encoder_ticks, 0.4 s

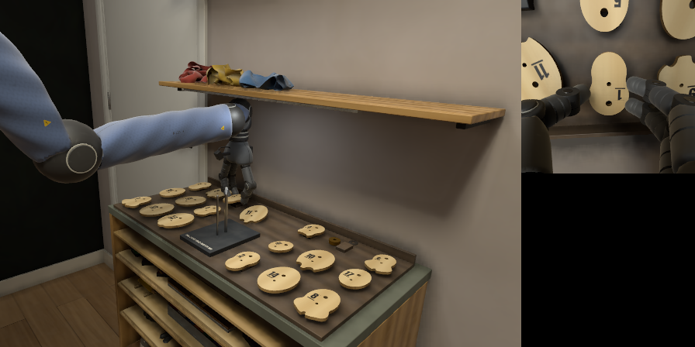R joints 32 2 10 67 -26 -98 -52, 926 -311 47, 2 0 -100, 37 93 1, 45, tips 0 -34 176, 15 32 178, -15 34 178. Torso joints 946. Base. Camera 5 -913 441, 83 47 -28, 50 -86 4
2416,2072,2163,2806,1747,934,1459,45,0,-34,176,15,32,178,-15,34,178,946,0,0,2048

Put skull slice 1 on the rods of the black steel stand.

2415,2071,2164,2810,1747,933,1459,30,0,-21,173,15,22,176,-15,23,175,946,-87,16,2049
